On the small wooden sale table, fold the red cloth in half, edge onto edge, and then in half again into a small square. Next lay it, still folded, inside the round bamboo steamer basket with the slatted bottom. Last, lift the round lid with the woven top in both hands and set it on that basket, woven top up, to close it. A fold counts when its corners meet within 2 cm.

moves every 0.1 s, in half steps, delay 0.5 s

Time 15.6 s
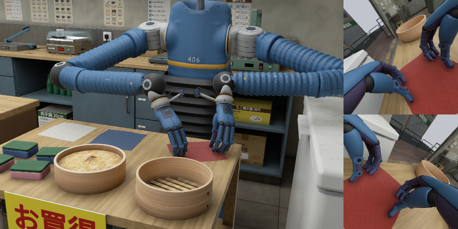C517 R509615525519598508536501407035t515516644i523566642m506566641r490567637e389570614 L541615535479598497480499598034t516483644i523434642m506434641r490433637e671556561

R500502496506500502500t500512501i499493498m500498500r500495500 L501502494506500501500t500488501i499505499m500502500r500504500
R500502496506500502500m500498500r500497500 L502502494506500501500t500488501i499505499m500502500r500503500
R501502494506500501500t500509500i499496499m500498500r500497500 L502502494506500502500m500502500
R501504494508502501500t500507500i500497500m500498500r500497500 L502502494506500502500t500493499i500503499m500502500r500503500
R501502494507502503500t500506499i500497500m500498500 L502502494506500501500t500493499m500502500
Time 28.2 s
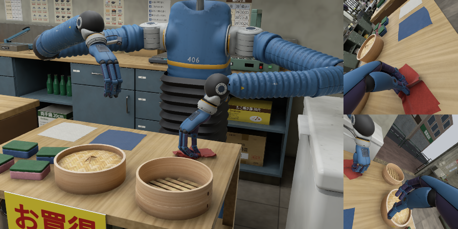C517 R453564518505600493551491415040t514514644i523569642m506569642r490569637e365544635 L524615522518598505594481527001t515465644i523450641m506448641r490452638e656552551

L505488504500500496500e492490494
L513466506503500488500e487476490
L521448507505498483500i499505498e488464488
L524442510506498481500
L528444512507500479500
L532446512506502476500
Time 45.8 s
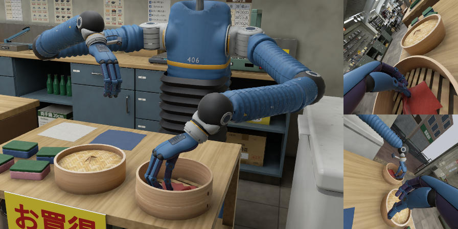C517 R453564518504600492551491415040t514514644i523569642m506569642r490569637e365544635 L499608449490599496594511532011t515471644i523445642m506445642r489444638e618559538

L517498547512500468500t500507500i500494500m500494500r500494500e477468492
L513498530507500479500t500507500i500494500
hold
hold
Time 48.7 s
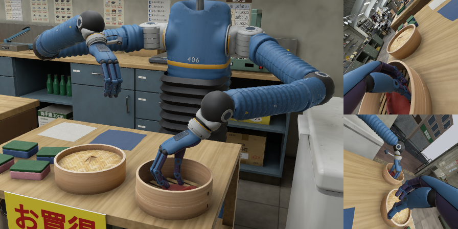C517 R453564518504600492551491415040t514514644i523569642m506569642r490569637e365544635 L504611463497600499598503520027t515480644i523437642m506437642r489438638e626560540

L496500500i500504500m500504500r500504500
L496500500501500498500t500493500i500504500m500504500r500504500
L495500502501500498500i500504500r500504500
L495500502500500496500t501494499m500504499
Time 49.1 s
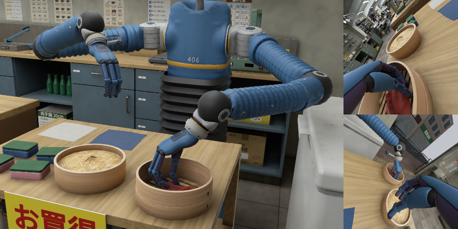C517 R453564518504600492551491415040t514514644i523569642m506569642r490569637e365544635 L503612463498600500598502520015t515471644i522442640m506440641r489442638e624560540

L496500500t501495499i500503500m500503500r500503500
L497500501501500498500t501494499i500504499m500503500
L499500502501498498500t501493499i499505499m500503500r500503500
Li499505499m500503500r500503500
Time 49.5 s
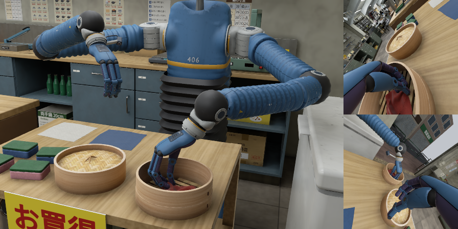C517 R453564518504600492551491415040t514514644i523569642m506569642r490569637e365544635 L502612463501600500598499519004t515465644i522447640m506444641r489447638e622559539

Lt501492499
Lt501491499i499505498m500503499r500502500
Li499505498m500503499
hold
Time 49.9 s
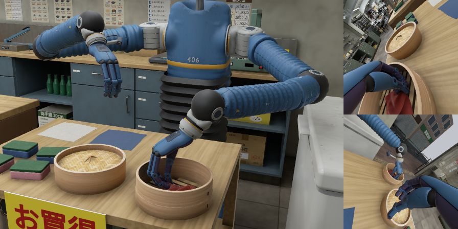C517 R453564518504600492551491415040t514514644i523569642m506569642r490569637e365544635 L501612463503600500598497519000t515463644i523449641m506448641r489451638e620558539

hold
L503476499501500498500i500505498e487486494
L502454496502500496500e482472490
L501440494500500496500r500501500
L502442496500500496500i499506498m500503499
L506430496502500496500
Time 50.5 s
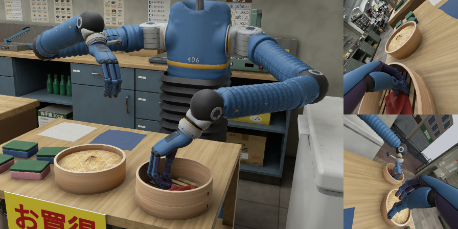C517 R453564518504600492551491415040t514514644i523569642m506569642r490569637e365544635 L501612463503600500598497520000t515463644i522450641m506450641r489454638e620558539

L508424497502500496500t501490499
L511416496e486462492
L512414498502500496500m499504499e489458495
L512412497e485456494
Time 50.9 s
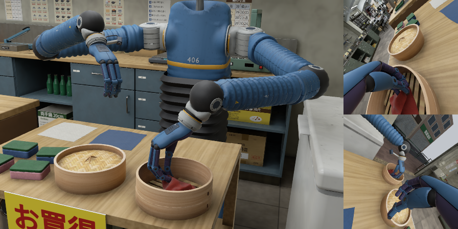C517 R453564518504600492551491415040t514514644i523569642m506569642r490569637e365544635 L501604462506600501598494520000t515463643i523450641m506450641r489455638e619552537

L512414497499500497500
L512414497499500497500m500503499
L512412497502500496500r500501500
L512412498502500496500
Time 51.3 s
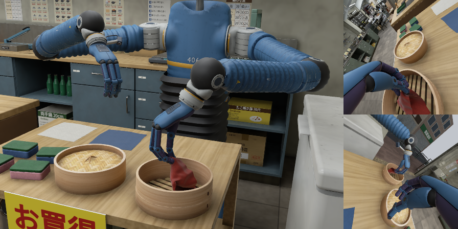C517 R453564518504600492551491415040t514514644i523569642m506569642r490569637e365544635 L502590461508600501598492520000t515463643i523451641m506450641r489455638e618546536

L512410498e478456495
L512412498501500498500e479454498
L511414500502500496500
L510426511
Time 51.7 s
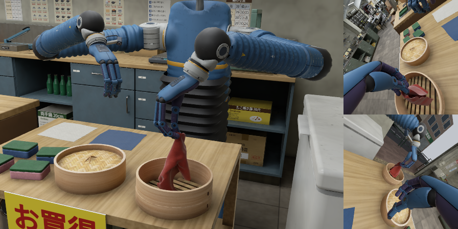C517 R453564518504600492551491415040t514514644i523569642m506569642r490569637e365544635 L505573460510600501597490520000t515463643i523451641m506451642r489455638e618537536

L514442523499500497500
L516460544
L517476562e538498508
L518492580e550504511
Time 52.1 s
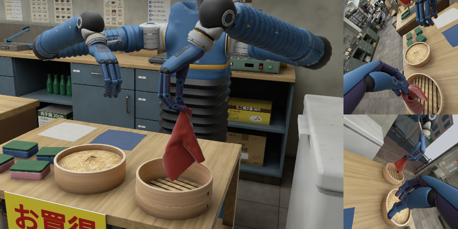C517 R453564518504600492551491415040t514514644i523569642m506569642r490569637e365544635 L507555459512599502597488520000t515463643i523451641m506451642r489456638e616527536

L518502590e557510514
L517510597e555516513
L516516599503500499500e551518513
L516514599e548514514
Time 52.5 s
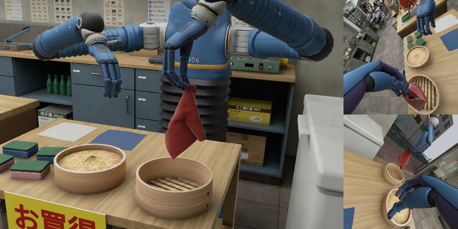C517 R453564518504600492551491415040t514514644i523569642m506569642r490569637e365544635 L510543463513599502597486520000t515463643i523451641m506451642r489456638e618522536

L514508598e546510515
L516512599e546514515
Re502500496 L516512599e540512517
L516514599e537510516
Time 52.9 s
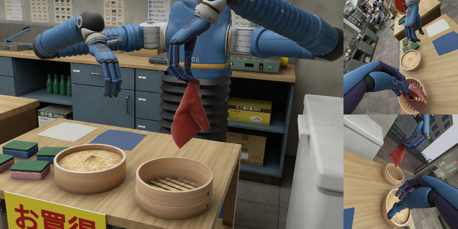C517 R453564518504600492551491415040t514514644i523569642m506569642r490569637e365543635 L513543481514599501597486520000t515463643i523451641m506451642r489456638e631523540

L515506591e535508515
L511508559e517506507
Le504510500
hold
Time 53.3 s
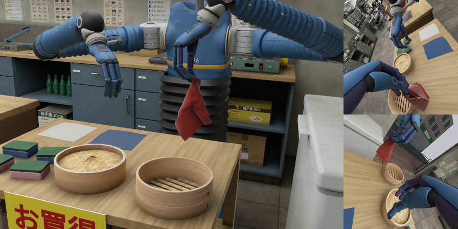C517 R453564518504600492551491415040t514514644i523569642m506569642r490569637e365544635 L517547504514599502597486520000t515463643i523451641m506451642r489456638e645525544

L499498502
hold
hold
hold
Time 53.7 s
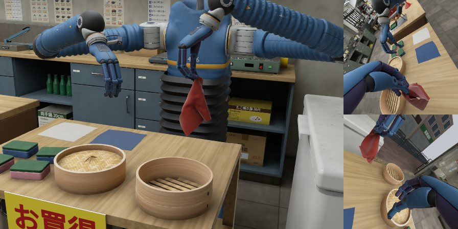C517 R453564518504600492551491415040t514514644i523569642m506569642r490569637e365543635 L520549519514599502597486520000t515463643i523451641m506451642r489456638e650525547

L500496500
hold
hold
hold
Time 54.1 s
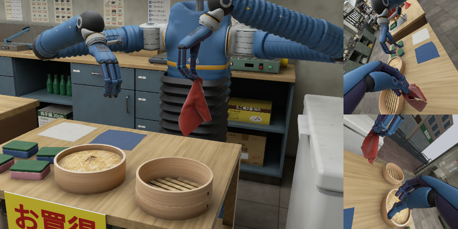C517 R453564518504600492551491415040t514514644i523569642m506569642r490569637e365544635 L519549519514599503597486520000t515463643i523451641m506451642r489456638e650525546

hold
hold
hold
hold
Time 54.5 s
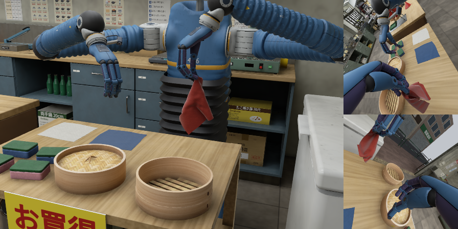C517 R453564518504600492551491415040t514514644i523569642m506569642r490569637e365544635 L519549519514599503597486520000t515463643i523451641m506451642r489456638e650525546

hold
hold
hold
hold
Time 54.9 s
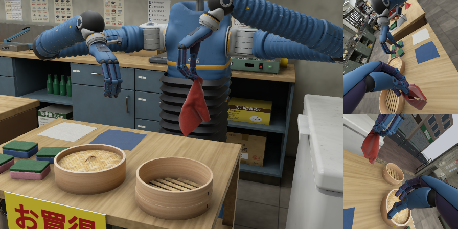C517 R453564518504600492551491415040t514514644i523569642m506569642r490569637e365544635 L519549519514599503597486520000t515463643i523451641m506451642r489456638e650525546

hold
hold
hold
hold
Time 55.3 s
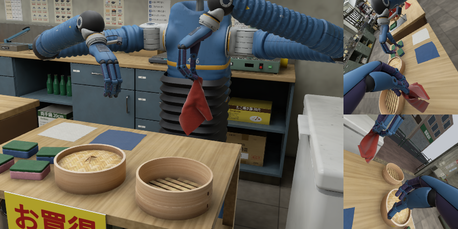C517 R453564518504600492551491415040t514514644i523569642m506569642r490569637e365544635 L519549519514599503597486520000t515463643i523451641m506451642r489456638e650525546

hold
hold
hold
hold
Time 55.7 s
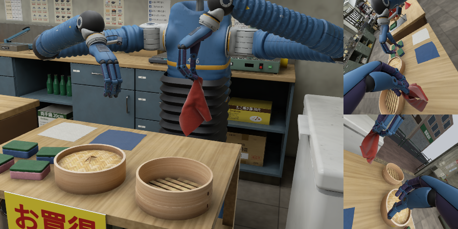C517 R453564518504600492551491415040t514514644i523569642m506569642r490569637e365544635 L519549519514599503597486520000t515463643i523451641m506451642r489456638e650525546

hold
hold
hold
hold
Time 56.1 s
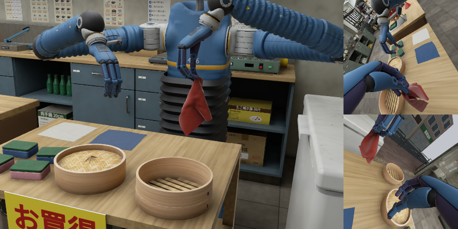C517 R453564518504600492551491415040t514514644i523569642m506569642r490569637e365544635 L519549519514599503597486520000t515463643i523451641m506451642r489456638e650525546

hold
hold
hold
hold
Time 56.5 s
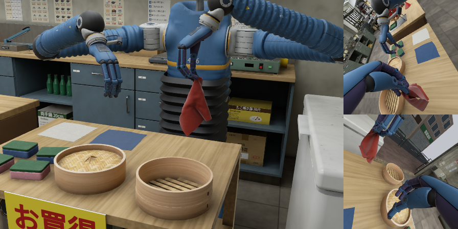C517 R453564518504600492551491415040t514514644i523569642m506569642r490569637e365544635 L519549519514599503597486520000t515463643i523451641m506451642r489456638e650525546

hold
hold
hold
hold
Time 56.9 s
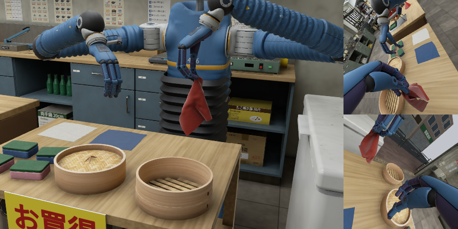C517 R453564518504600492551491415040t514514644i523569642m506569642r490569637e365544635 L519549519514599503597486520000t515463643i523451641m506451642r489456638e650525546

hold
hold
hold
hold
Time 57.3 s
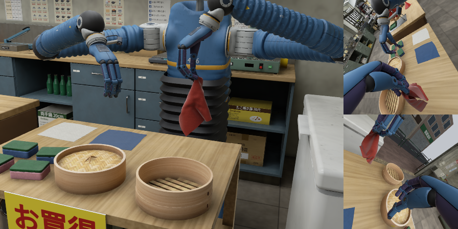C517 R453564518504600492551491415040t514514644i523569642m506569642r490569637e365544635 L519549519514599503597486520000t515463643i523451641m506451642r489456638e650525546

hold
hold
hold
hold
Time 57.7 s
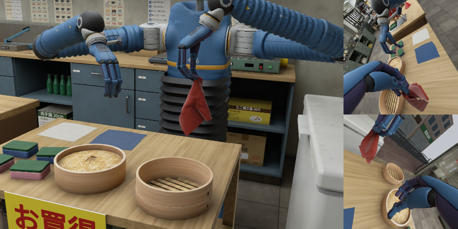C517 R453564518504600492551491415040t514514644i523569642m506569642r490569637e365544635 L519549519514599503597486520000t515463643i523451641m506451642r489456638e650525546

hold
hold
L504500506
L520512528501500494500
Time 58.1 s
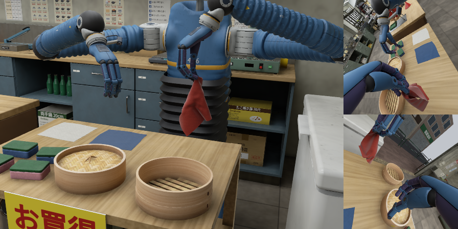C517 R453564518504600492551491415040t514514644i523569642m506569642r490569637e365544635 L519549519514599503597486520000t515463643i523451641m506451642r489456638e650525546

L541526551501500487500
L551534563503500484500
L552534566503500482500e534502517
L550534565505500483500e528498516
L551532563505500485500
L551536563505500485500
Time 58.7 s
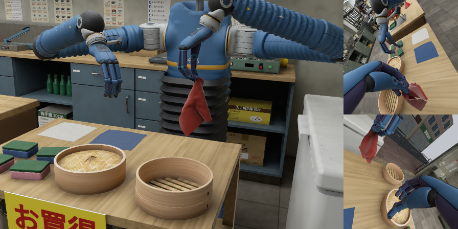C517 R453564518504600492551491415040t514514644i523569642m506569642r490569637e365544635 L521550521516599503597484520000t515463643i523451641m506451642r489456638e651526547

L548536560503500482500
L533536545503500484500
L512536523503500488500
L486538496504500491500
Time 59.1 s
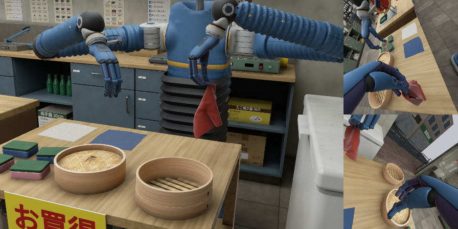C517 R453564518504600492551491415040t514514644i523569642m506569642r490569637e365543635 L532558534527596505594472519000t515463643i523451642m506451642r489456638e659526551

L467540475
L456540466500500496500e452514470
L455538463500500496500e447510471
L453536462500500496500
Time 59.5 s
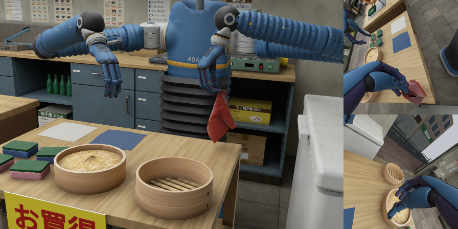C517 R453564518504600492551491415040t514514644i523569642m506569642r490569637e365543635 L543566546538592507590461518000t515463643i523451642m506451642r489456638e664527554

L450534459
L450536459499500497500
L451538457
L450538459
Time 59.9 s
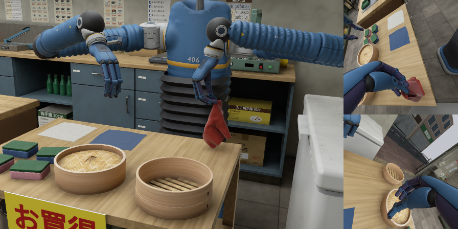C517 R453564518504600492551491415040t514514644i523569642m506569642r490569637e365543635 L538575542542590509588457518000t515463643i523451642m506451642r489456638e657530550

L450538459498500499500e441516479
L452538460
L452538460
L454540460
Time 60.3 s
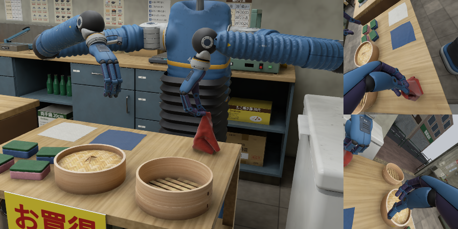C517 R453564518504600492551491415040t514514644i523569642m506569642r490569637e365543635 L528583533545589510587454518000t515463643i523451642m506451642r489456638e646533544

L454538460
L456536461
L458532462499500502500e450518489
L459528463e449514491
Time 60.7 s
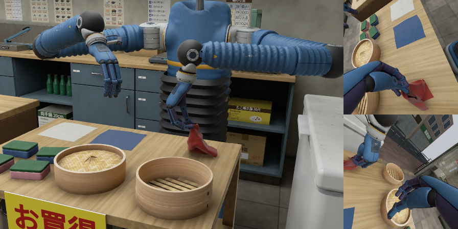C517 R453564518504600492551491415040t514514644i523569642m506569642r490569637e365543635 L517592524546588509586453518000t515463643i523451642m506451642r489456638e634537540

L460524465498500504500
L460522465
L462524466498502504500
L462522466
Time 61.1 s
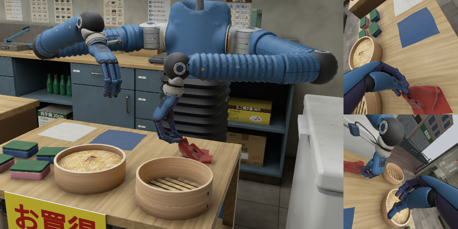C517 R453564518504600492551491415040t514514644i523569642m506569642r490569637e365543635 L507601515546588510586453518000t515463643i523451642m506451642r489456638e623542537

L465520470498500504500
L479512482
L494502493
hold
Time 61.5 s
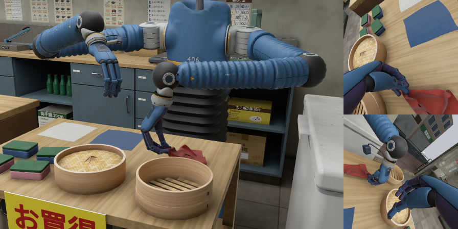C517 R453564518504600492551491415040t514514644i523569642m506569642r490569637e365543635 L498607507545589510587454518000t515463643i523451642m506451642r489456638e613544535

R504496502
hold
hold
hold
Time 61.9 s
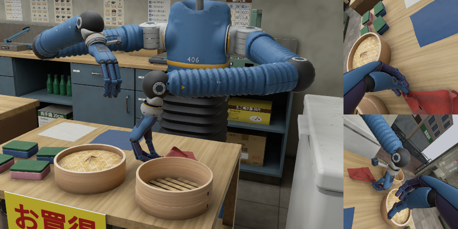C517 R453564518504600492551491415040t514514644i523569642m506569642r490569637e365543635 L491612501544589509588455518000t515463643i523451642m506451642r489456638e606548535

L504498502
hold
hold
hold
Lt501491499i498505498r500499500
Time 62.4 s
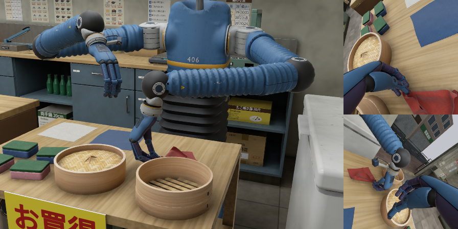C517 R453564518504600492551491415040t514514644i523569642m506569642r490569637e365543635 L491612501543590509588456518000t515463643i523451642m506451642r489456638e606548535

L502496501t500497500i499502499m500501499r500496500
Lt500504500i500499500m500498500r500493500
Lt500506500i500498500r500493500
L502496501t500506500m500498500
Lt500503500
Lt500504500i500497500m500498500r500497500
Lt500504500m500497500r500497500
hold
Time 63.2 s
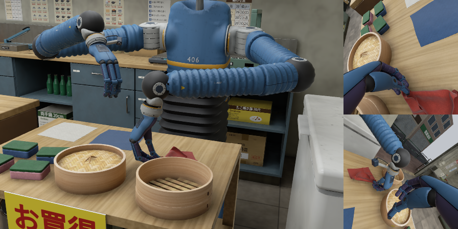C517 R453564518504600492551491415040t514514644i523569642m506569642r490569637e365543635 L491612501543590509588456518000t515465644i523450642m506450642r489451638e606548535

hold
Lt500504500i500497500m500497500r500497500
Lt500504500
hold
hold
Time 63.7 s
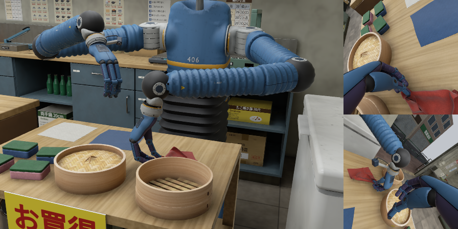C517 R453564518504600492551491415040t514514644i523569642m506569642r490569637e365543635 L491612501543590509588456518007t515469644i523447642m506447642r489446638e606548535

L499494497499500502500t500504500i500497500m500497500r500497500
L494492493498500506500
L493484491498498510500t500504500r500497500
L494474489497496512500t500504500i500497500m500498500r500497500e504498500
L507456490495490515500t500504500m500497500r500497500e526488500
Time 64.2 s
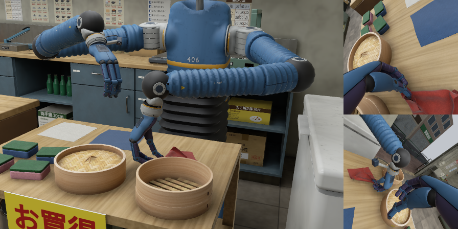C517 R453564518504600492551491415040t514514644i523569642m506569642r490569637e365543635 L491612501543590509588456518015t515473644i523443642m506443642r489442638e606548535

L524438495495482517500i500497500
L537428501495476515500t500503500i500497500m500497500r500498500
L541426505495476515500
L544434510494474513500t500502500m500498500r500498500
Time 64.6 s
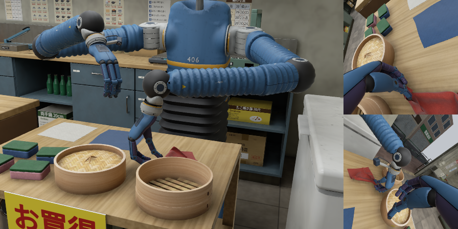C517 R453564518504600492551491415040t514514644i523569642m506569642r490569637e365543635 L489610499539592508590460519021t515476644i523440642m506440642r489439638e606548535

L546448514495472511500
R513502501502490501500t500501500i500499500m500499500r500499500 L552460520497468507500t500501500e561484515
R534510502503476503500t501506500i500496499m500498499 L559476525498466506500e562488518
R552514501502466505500t501500500i500499500m500499500r500498500 L563486530498464504500e561492520
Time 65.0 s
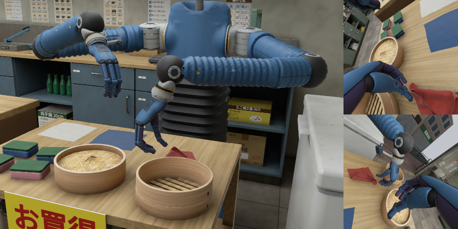C517 R453564518504600492551491415040t514514644i523569642m506569642r490569637e365543635 L493598498527596509590471533029t515480644i523436642m506436642r489436638e616544536

R556518500502462505500t500504501i500497500m500498500r500499500 L566494533499464502500
R555518500504462506500t499500500i500499500r500499500 L567494536500462500500
R555516500504462506500t500501500i500499500r500499500 L567494537500462500500
R555516500502462505500t500498499r500498500 L565496537500462500500
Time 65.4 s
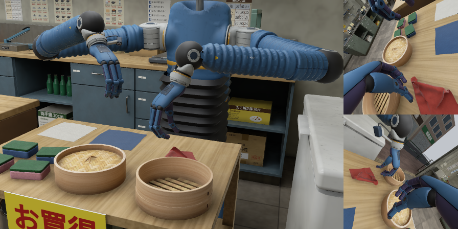C517 R455565518504600493555492417039t515514644i523568642m506568642r490569637e365543635 L503588501518598510583479552031t515482644i523436642m506435642r489434638e630540539

R554516501502462505500t500503500i500497499m500499499 L566496535500462500500
R554518501504462506500t500501500i500499500m500499500 L565494537500462500500e548494525
R554516501504462506500t500502500r500499500 L565494537500462500500
R553516503504462506500t500505501i500498500m500498500r500498500e545508452 L565494537498464499500
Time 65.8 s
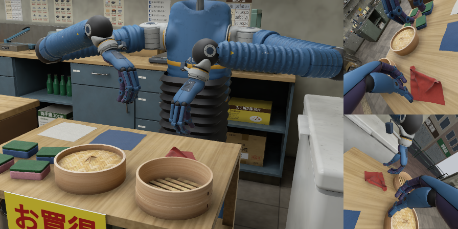C517 R467570518501600496578497438034t515517645i523565642m506566642r490567637e373546625 L518587509512598514563481575032t515482644i523436642m506435642r489434638e648538545

R553516503504462506500t500502500i500499500m500498500e547508453 L565496537501464498500
R554518501502462505500t500501500m500499500r500498500e551510452 L565496537501462498500
R554520501502462505500t500504500i500498500m500499500e553510453 L565494537500462500500
R551526502502462505500t500501499i500498500m500498500r500498500 L564496539498462499500
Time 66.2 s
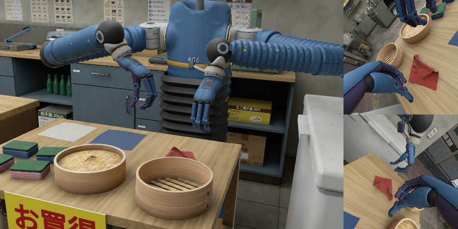C517 R477574518498600498591501459031t515518645i523564642m506565642r490565637e379548618 L530587516508598516543482589032t515482644i523436642m506435642r489434638e657538550

R549534502501462507500t500502500m500499500 L564496539498462499500
R548540499501462509500t500499499 L548494530500472500500
R548546499499462508500m500498500r500499500 L523494517501486498500
R548552499499464508500t500501500i500499500r500499500
